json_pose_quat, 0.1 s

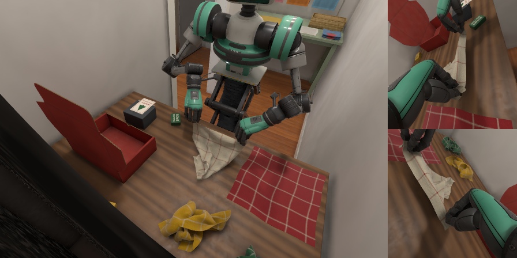R 471 -6 109, 6 3 -100, 83 55 7, 0, tips 16 40 125, 21 49 125, 4 49 126, -13 47 122, -27 49 110. L 468 214 111, 4 -6 -100, -45 89 -7, 0, tips 15 -37 126, 22 -50 125, 4 -51 127, -12 -47 122, -28 -49 109. Base. Camera 1049 300 694, -62 -34 -70, -51 86 4
{"right": {"position": [0.471, -0.006, 0.109], "rotation": [0.020, 0.474, 0.880, 0.030], "gripper": 0.000, "thumb": [0.016, 0.040, 0.125], "index": [0.021, 0.049, 0.125], "middle": [0.004, 0.049, 0.126], "ring": [-0.013, 0.047, 0.122], "little": [-0.027, 0.049, 0.110]}, "left": {"position": [0.468, 0.214, 0.111], "rotation": [0.013, -0.233, 0.972, -0.034], "gripper": 0.000, "thumb": [0.015, -0.037, 0.126], "index": [0.022, -0.050, 0.125], "middle": [0.004, -0.051, 0.127], "ring": [-0.012, -0.047, 0.122], "little": [-0.028, -0.049, 0.109]}, "base": [0.000, 0.000, 0.000]}

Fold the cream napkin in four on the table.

{"right": {"position": [0.484, -0.021, 0.123], "rotation": [0.020, 0.458, 0.888, 0.040], "thumb": [0.016, 0.053, 0.121], "index": [0.020, 0.044, 0.124], "middle": [0.004, 0.044, 0.124], "ring": [-0.013, 0.048, 0.122]}, "left": {"position": [0.464, 0.206, 0.124], "rotation": [0.016, -0.287, 0.957, -0.043], "thumb": [0.016, -0.053, 0.121], "index": [0.020, -0.042, 0.123], "middle": [0.004, -0.046, 0.124]}}
